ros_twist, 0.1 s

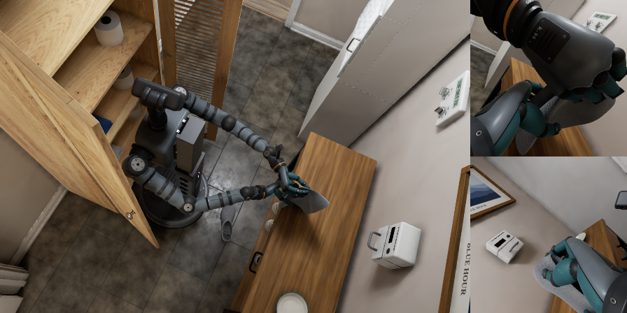R -618 -25 1059, -100 0 6, 1 100 9, 8, tips 13 36 124, 22 59 126, 4 59 127, -12 57 122, -27 53 109. L -604 -24 933, -98 7 -19, 7 100 0, 57, tips 15 -12 125, 21 -83 126, 4 -85 125, -13 -83 122, -28 -85 109. Camera -346 549 2402, 4 -39 -92, -91 -39 13

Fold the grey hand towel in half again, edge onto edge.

right_twist: {linear: {x: 0.000, y: 0.000, z: 0.000}, angular: {x: 0.00, y: 0.00, z: 0.00}}
right_gripper: {position: 0.000}
right_thumb: {thumb_x: 0.000, thumb_y: 0.000, thumb_z: 0.000}
right_index: {index_x: 0.000, index_y: 0.000, index_z: 0.000}
right_middle: {middle_x: 0.000, middle_y: 0.000, middle_z: 0.000}
right_ring: {ring_x: 0.000, ring_y: 0.000, ring_z: 0.000}
right_little: {little_x: 0.000, little_y: 0.000, little_z: 0.000}
left_twist: {linear: {x: 0.012, y: 0.000, z: 0.001}, angular: {x: 0.00, y: 0.00, z: 0.00}}
left_gripper: {position: 0.049}
left_thumb: {thumb_x: 0.000, thumb_y: -0.020, thumb_z: 0.000}
left_index: {index_x: 0.000, index_y: 0.029, index_z: 0.000}
left_middle: {middle_x: 0.004, middle_y: 0.039, middle_z: 0.000}
left_ring: {ring_x: -0.003, ring_y: 0.016, ring_z: 0.000}
left_little: {little_x: 0.000, little_y: 0.013, little_z: 0.000}
